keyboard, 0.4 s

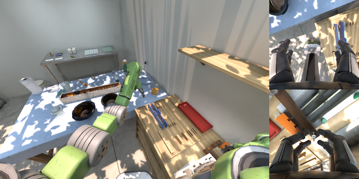R 585 683 114, 0 100 0, -20 -1 -98, 20, tips 19 -19 146, 18 16 146, -18 17 146, -18 -17 146. L 1 552 520, 0 100 0, 100 0 6, 126, tips 18 74 147, 18 -74 147, -18 -74 147, -18 74 147. Base. Camera 838, 0 68 73, 100 0 0

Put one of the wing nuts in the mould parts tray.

R> w1 x13 thumb 0 7 0 index 0 -6 1 middle 0 -5 2 ring 0 5 2
